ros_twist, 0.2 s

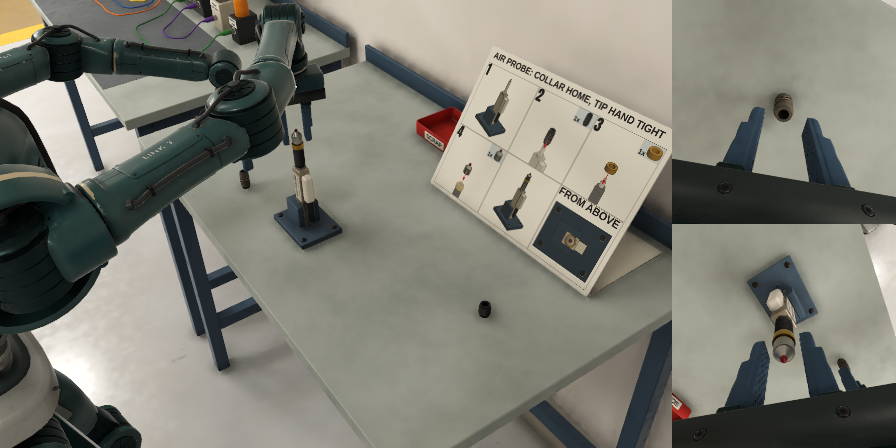R 578 -1 210, 0 0 -100, -90 44 0, 30. L 571 201 67, 0 0 -100, 0 100 0, 37. Base. Camera -33 -880 850, 48 62 -62, 75 -66 -7

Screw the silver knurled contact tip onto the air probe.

right_twist: {linear: {x: -0.001, y: 0.000, z: 0.002}, angular: {x: 0.00, y: 0.00, z: 0.08}}
right_gripper: {position: 0.030}
left_twist: {linear: {x: 0.000, y: 0.000, z: 0.000}, angular: {x: 0.00, y: 0.00, z: 0.00}}
left_gripper: {position: 0.037}
cmd_vel: {linear: {x: 0.000, y: 0.000}, angular: {z: 0.00}}
